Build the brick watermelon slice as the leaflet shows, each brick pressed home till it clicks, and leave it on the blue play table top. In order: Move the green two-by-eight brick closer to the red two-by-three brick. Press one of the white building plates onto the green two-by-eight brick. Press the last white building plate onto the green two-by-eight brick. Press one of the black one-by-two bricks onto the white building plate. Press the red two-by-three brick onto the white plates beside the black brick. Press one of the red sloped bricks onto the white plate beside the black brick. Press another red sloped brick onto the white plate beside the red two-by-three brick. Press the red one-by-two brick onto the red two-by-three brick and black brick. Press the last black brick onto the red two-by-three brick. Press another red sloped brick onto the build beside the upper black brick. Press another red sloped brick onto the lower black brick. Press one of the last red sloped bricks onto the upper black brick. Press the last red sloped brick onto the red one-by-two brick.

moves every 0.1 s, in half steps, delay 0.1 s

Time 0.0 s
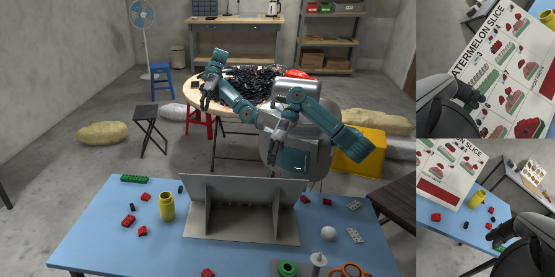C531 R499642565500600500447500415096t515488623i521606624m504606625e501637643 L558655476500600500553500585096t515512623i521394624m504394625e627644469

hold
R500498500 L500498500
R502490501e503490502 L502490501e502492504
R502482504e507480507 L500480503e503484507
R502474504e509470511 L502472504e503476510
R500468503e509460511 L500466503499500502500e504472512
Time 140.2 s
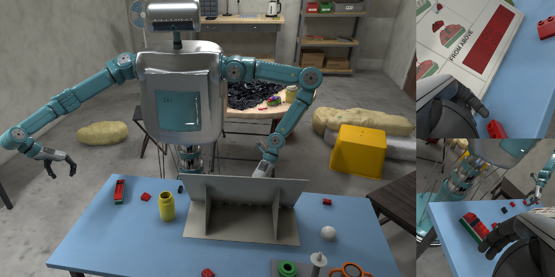C531 R350674478500600499595500530047t515516624i524578625m507578625e345621534 L546709488500600500560500580030t515484624i515422625m506457574e598605534

hold
hold
hold
Lt500494500i500505500
Lt500489500i500511500
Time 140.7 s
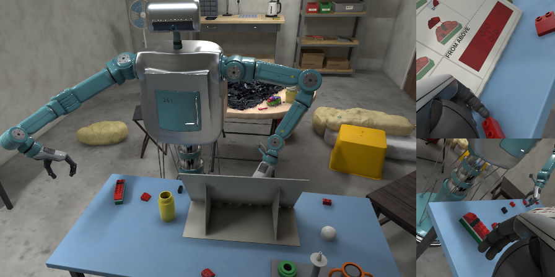C531 R350674478500600499595500530047t515516624i524578625m507578625e345621534 L546711488500600500560500580030t515484624i515422625m506457574e597607534

Lt500488500i500512500
Lt500489500i500512500
Lt500499499i500502499
Lt501493498i502507498m500500498
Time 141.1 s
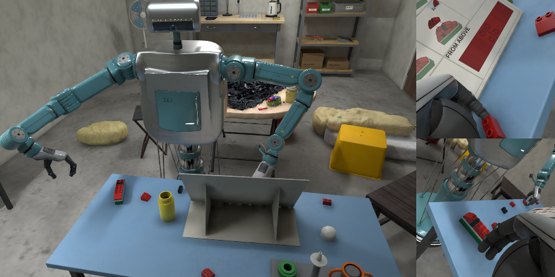C531 R350674478500600499595500530047t515516624i524578625m507578625e345621534 L546711488500600500560500580015t515475625i515432626m506457574e597606534

Lt501486496i502513496m500500497
Lt501484496i502515496m500500497
Lt502483495i502517495m500500497
Lm500500497
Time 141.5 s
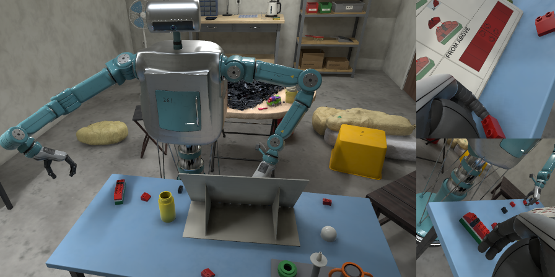C531 R350674478500600499595500530047t515516624i524578625m507578625e345621534 L546711488500600500560500580014t515474624i515433625m506457571e597606534

Lm500500497
Lt501484496m500500497
hold
L497492500m500500497
L493480500
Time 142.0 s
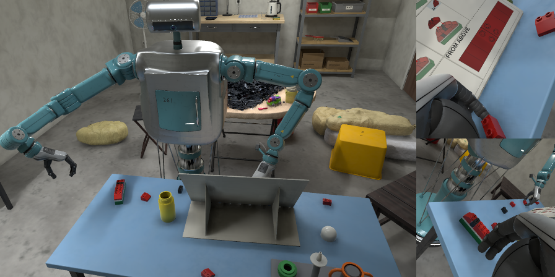C531 R350674478500600499595500530047t515516624i524578625m507578625e345621534 L546711488500600500560500580014t515474624i516433625m506457567e597606534

L470466498500502500500
L434454500500506500500m500499498
L406448504500512500500
L392450507502514501500
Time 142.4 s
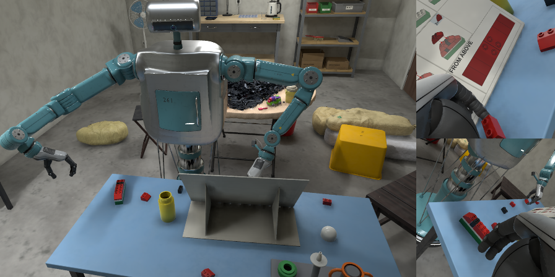C531 R350674478500600499595500530047t515516624i524578625m507578625e345621534 L539704488500600499562500579014t515474624i516433625m506456564e598604533

L389456507500516503500e486546478
L391460508499518502500e476560471
L389462507500518500500e468572465
L385468507500518500500e455584456
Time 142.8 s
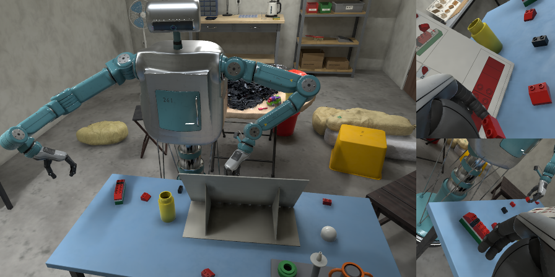C531 R350674478500600499595500530047t515516624i524578625m507578625e345621534 L515694489499600499571501571014t515474624i516433625m506456563e595614529

L383474503499520502500
L383482503500520500500
L381488501500520500500
L380492503502522501500
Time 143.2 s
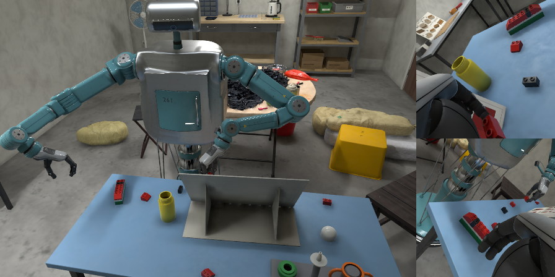C531 R350674478500600499595500530047t515516624i524578625m507578625e345621534 L490688491499600500580501560014t515474624i516433625m506456563e582633518

L378496502500522503500
L378498502499520502500
L378500502499520502500e385534451
L378500502499520502500
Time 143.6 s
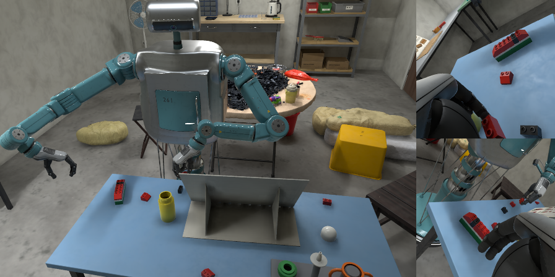C531 R350674478500600499595500530047t515516624i524578625m507578625e345621534 L464688491499600500589501547014t515474624i516433625m506456563e559647507

L380498503500520500500
L381498501500520500500
L381502501499518502500
L381504501500516503500
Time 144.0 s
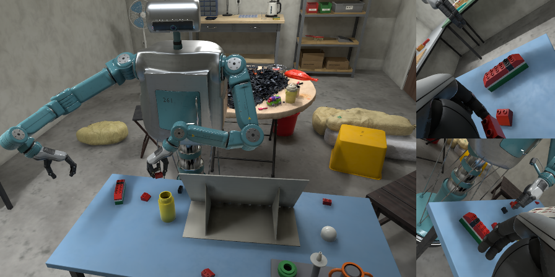C531 R350674478500600499595500530047t515516624i524578625m507578625e345621534 L438688492500600500595500532014t515474624i516433625m506456563e533650498

L381506501500516503500
L382508500499516502500e390474496
L391510501499514502500e398458491
L406510502500510503500e411450491
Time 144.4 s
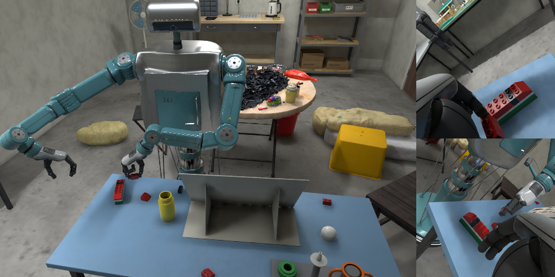C531 R350674478500600499595500530047t515516624i524578625m507578625e345621534 L412689492499600501598500520014t515474624i516433625m506456563e508647497

L431510500500506503500e435458495
L463514501e464476499
L488516499e488490499
L500518500e500496497
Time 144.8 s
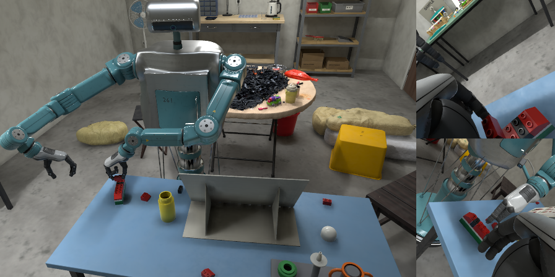C531 R350674478500600499595500530047t515516624i524578625m507578625e345621534 L397691493499600501599501515014t515474624i516433625m506456563e493638496

L500518500t503484496e501500498
L501516498
L500510500
L502506501
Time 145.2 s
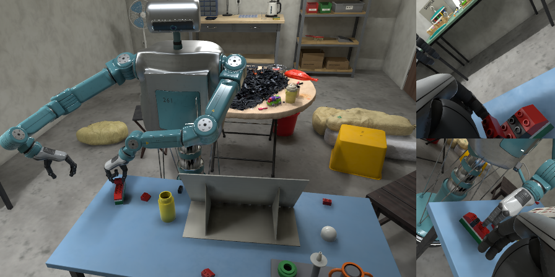C531 R350674478500600499595500530047t515516624i524578625m507578625e345621534 L397695493499600501599501515014t516474624i516433625m506456563e493638495

L502504501
L500502500
hold
hold
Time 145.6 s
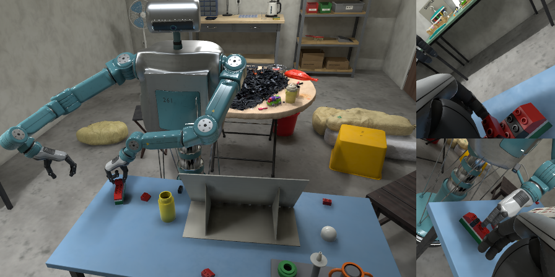C531 R350674478500600499595500530047t515516624i524578625m507578625e345621534 L397696493499600501599501515014t516474624i516433625m506456563e493638496

hold
L497506505498500499500
L493510507498502499500t500484496
L494510505498502499500
L499508502
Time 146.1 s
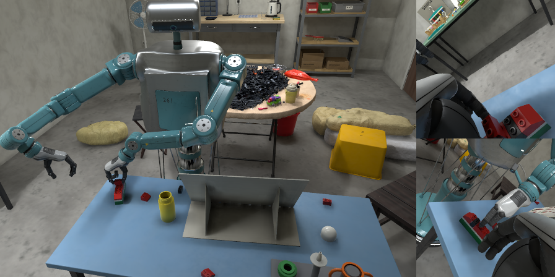C531 R350674478500600499595500530047t515516624i524578625m507578625e345621534 L396697494499600500599501514014t516474624i516433625m506456563e492638497

L502506501
L501506498
L500506500
L499506502
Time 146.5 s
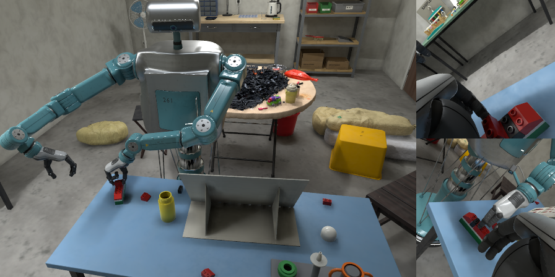C531 R350674478500600499595500530047t515516624i524578625m507578625e345621534 L396699494499600500599501514014t515474624i516433625m506456563e492639497

hold
hold
L502498501
L502494501
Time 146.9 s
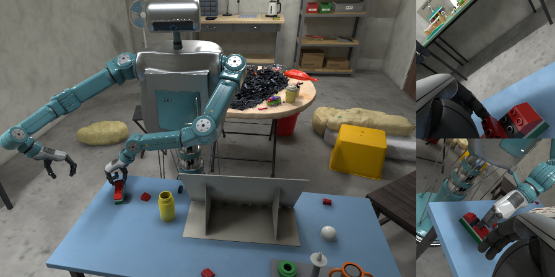C531 R350674478500600499595500530047t515516624i524578625m507578625e345621534 L396699494499600500599501514014t515474624i516433625m506456563e491639497

L500494500500498500500
L500496503
L500502503
L500506500
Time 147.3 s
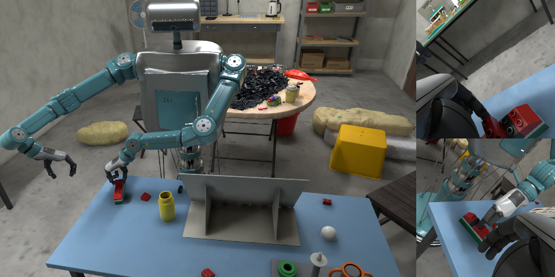C531 R350674478500600499595500530047t515516624i524578625m507578625e345621534 L396698494499600500599501515014t515474624i516433625m506456563e492639497

L500508500
L499506502
hold
hold
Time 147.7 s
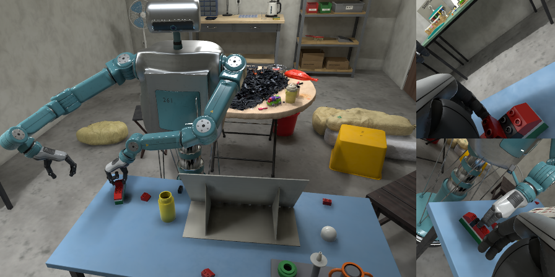C531 R350674478500600499595500530047t515516624i524578625m507578625e345621534 L396699494499600500599501515014t515474624i516433625m506456563e492639498

L500506500
L500508500
L500510500
L500512500
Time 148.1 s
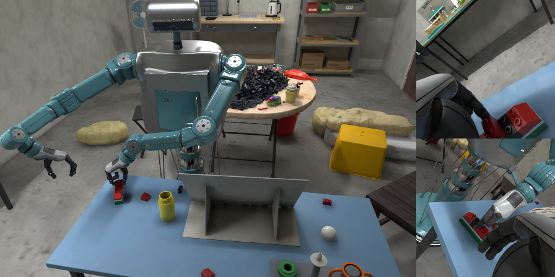C531 R350674478500600499595500530047t515516624i524578625m507578625e345621534 L396699494499600500599501515014t515474624i516433625m506456563e492639498

L500512500
hold
L500512500
hold
Lt503483496i502515496
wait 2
L502510501t501491498i501508498
L502508501t499500500i500500501
L501506498t500501500i500499500
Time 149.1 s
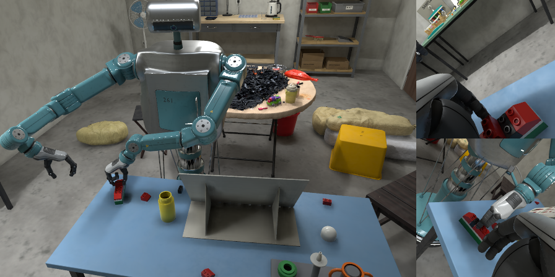C531 R350674478500600499595500530047t515516624i524578625m507578625e345621534 L396700494499600500599501515015t515475624i516433625m506456563e491640498

L501504498t500501500i500499500
Lt500502500i500499499
Lt500503500i500498500
Lt500509500i500490500m500501504
Lt500508500m500500506
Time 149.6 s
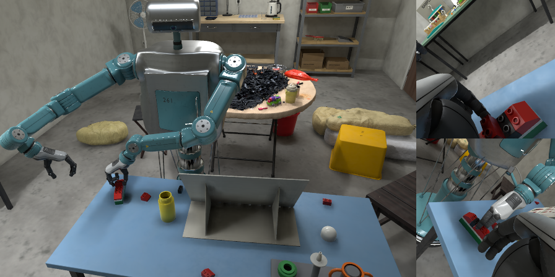C531 R350674478500600499595500530047t515516624i524578625m507578625e345621534 L396701494499600500599501515019t515477624i515431625m506456563e491640498

Lt500505500i500494500m500500506
Lm500500506
L500496500m500501505
L500482500m500500504
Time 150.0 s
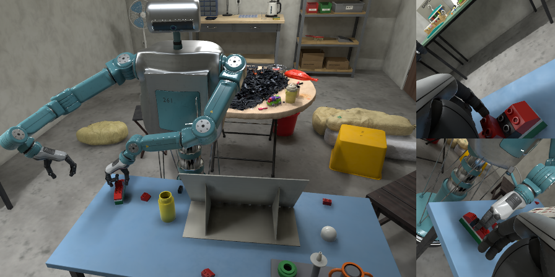C531 R350674478500600499595500530047t515516624i524578625m507578625e345621534 L396700494499600500599501515030t515485624i515422625m506456571e491640498

L503466500500498500500
L523442499500488500500
L546422498500478500500e547486465
L570418498500466500500
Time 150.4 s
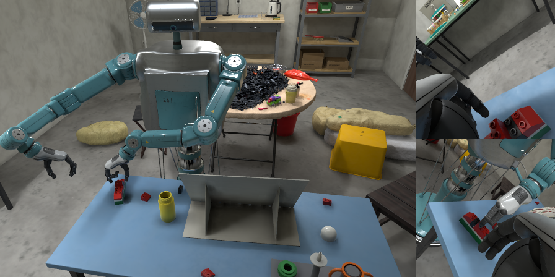C531 R349674478500600499595500530047t515516624i524578625m507578625e345621534 L398693494499600500598501518030t515485624i515422625m506456574e494639495

L588424501501456498500
L601440503501448498500
L606456502501444498500
L612480501501440498500
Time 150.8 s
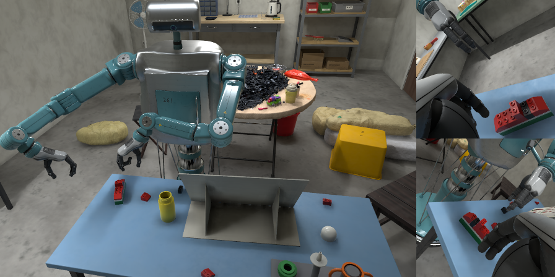C531 R350674478500600499595500530047t515516624i524578625m507578625e345621534 L415677494499600499588501547030t515485624i515422625m506456574e509639490

L616502502501438498500e564528514
L614528502500440497500e565532522
L606550502500442497500e564538534
L596572502501444498500e562542544
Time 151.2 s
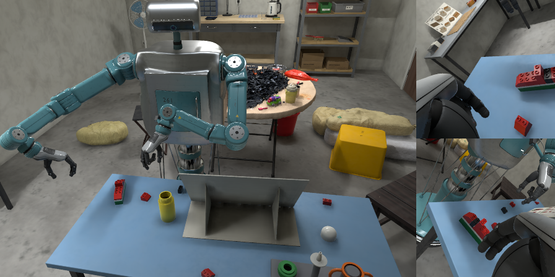C531 R350674478500600499595500530047t515516624i524578625m507578625e345621534 L440676494499600499559501580030t515485624i515422625m506456574e523645493

L584584503501450498500e557540548
L568580504500462497500e546530542
L552566503500472497500
L529546501501484498500
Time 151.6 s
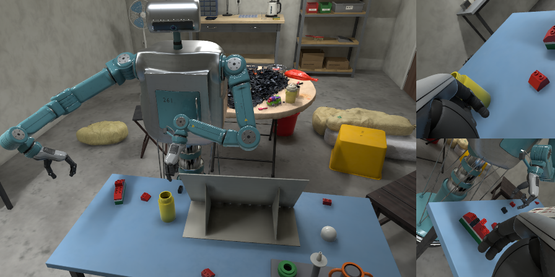C531 R350674478500600499595500530047t515516624i524578625m507578625e345621534 L458692495499600499527501596030t515485624i515422625m506456574e536653502

L512528501
hold
L500504500
hold
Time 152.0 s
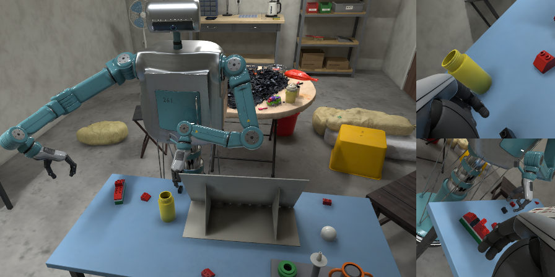C531 R350674478500600499595500530047t515516624i524578625m507578625e345621534 L462699495500600500520500598030t515485624i515422625m506456574e539655505

hold
L500508500
L499520502500498500500
L499532502498496499500
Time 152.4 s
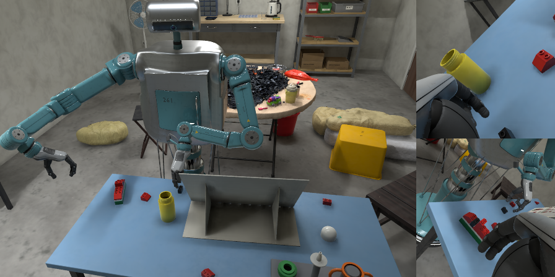C531 R350674478500600499595500530047t515516624i524578625m507578625e345621534 L462700495500600500520500598030t515485624i515422625m506456574e539655505

L499540502498496499500
L500538503
L500530500499498502500
L500520500e500500500
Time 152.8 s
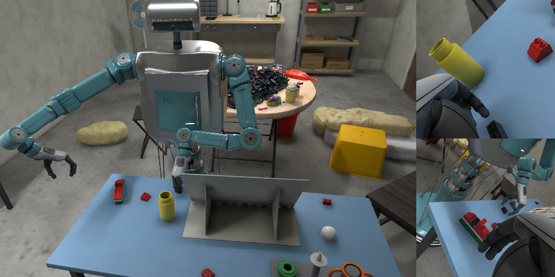C531 R350674478500600499595500530047t515516624i524578625m507578625e345621534 L462708495501600499518501598030t515485624i515422625m506456574e538657508

L500512500
hold
hold
Lt501497500i500502500
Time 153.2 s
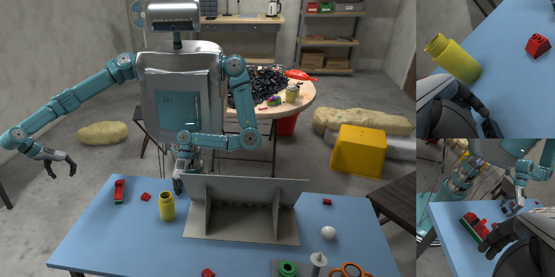C531 R350674478500600499595500530047t515516624i524578625m507578625e345621534 L462711495500600499518501598030t515485624i515422625m506456574e538657508

Lt501491500i500508500
Lt500488500i500511500
Lt500489500i500511500
Lt500493500i500508500
Lt500497499i500503499
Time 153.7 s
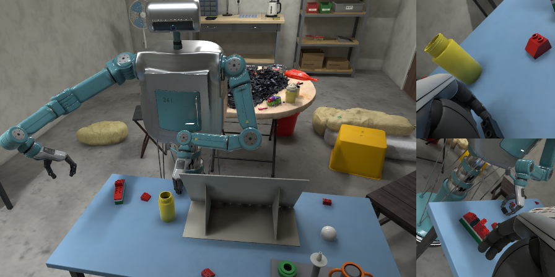C531 R350674478500600499595500530047t515516624i524578625m507578625e345621534 L462710495500600499518501598016t515475625i515431625m506456574e539657508

Lt501491497i502509497m500500497
Lt501485495i502515495
Lm500500497
Lt501484496i502516496m500500497
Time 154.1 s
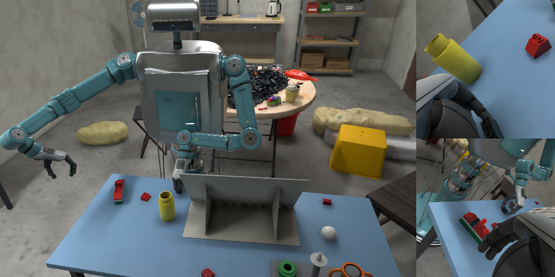C531 R350674478500600499595500530047t515516624i524578625m507578625e345621534 L462710495500600499518501598014t515474624i516433625m507456571e539657508

Lm500500497
Lm500500497
Lm500500497
L500498500
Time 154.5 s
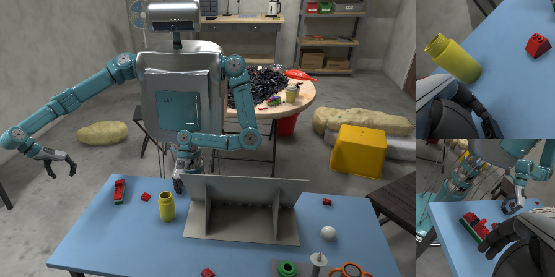C531 R350674478500600499595500530047t515516624i524578625m507578625e345621534 L462710495500600499517501598014t515474624i516433625m507456568e539657508

L494486501m500500497
L486472500500504500500
L452464498500520500500m500500497
L419460496500540500500
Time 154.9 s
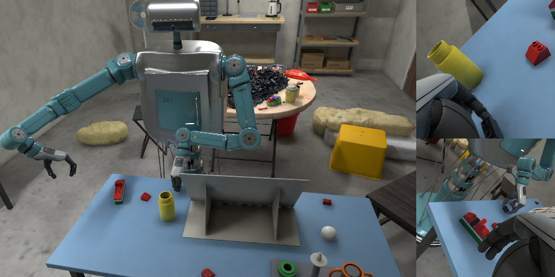C531 R350674478500600499595500530047t515516624i524578625m507578625e345621534 L459707495500600499520501598014t515474624i516433625m507456565e537657508

L401458494500552500500e442472454
L401460491500560500500e444462448
L404464490502562501500e448456453
L404466490502564501500
